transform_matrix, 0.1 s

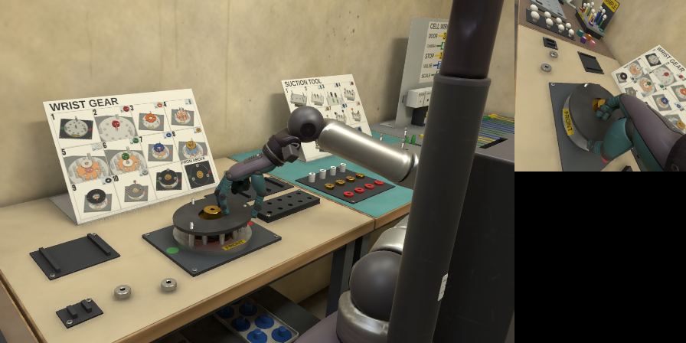R 416 17 927, 5 6 -100, 72 69 8, 45, tips 16 16 125, 23 75 126, 6 77 126, -10 43 55, -22 42 51. Base. Camera -242 604 1338, 68 -65 -34, -68 -73 5
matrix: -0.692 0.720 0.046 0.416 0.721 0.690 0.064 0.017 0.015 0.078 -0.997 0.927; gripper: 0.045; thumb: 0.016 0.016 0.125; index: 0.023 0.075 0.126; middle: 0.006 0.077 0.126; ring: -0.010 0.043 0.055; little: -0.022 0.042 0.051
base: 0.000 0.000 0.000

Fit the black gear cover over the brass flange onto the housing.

matrix: -0.692 0.721 0.037 0.417 0.721 0.690 0.056 0.016 0.014 0.066 -0.998 0.926; gripper: 0.031; thumb: 0.017 0.026 0.122; index: 0.023 0.071 0.125; middle: 0.006 0.072 0.124
